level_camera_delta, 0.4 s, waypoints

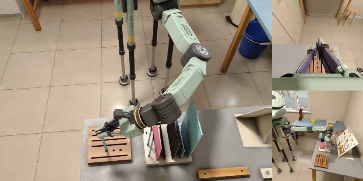R -122 722 344, -82 57 -4, -8 -5 100, 3. Base. Camera 924, -1 81 58, 100 1 0

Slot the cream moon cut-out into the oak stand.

R498508501500500500497 B500500500
